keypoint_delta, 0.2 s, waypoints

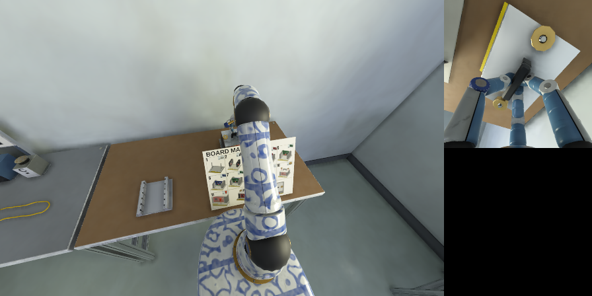R 88 612 645, -1 100 0, -21 0 98, 0, tips 0 -12 146, 4 2 145, -3 2 146. Base. Camera 1595, 0 75 66, 100 0 0

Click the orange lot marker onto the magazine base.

R500474500519501465481501535t500527480i468483468m534481465 B500500500
